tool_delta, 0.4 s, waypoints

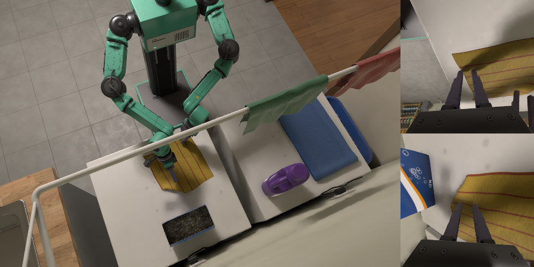R -44 1355 276, 26 86 -44, -33 50 80, 25. L -14 1373 468, -35 93 -15, 40 0 -92, 20. Camera 2245, 5 94 34, 100 -6 0

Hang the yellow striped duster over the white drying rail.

R530560463466497494517 L506503493497500494521
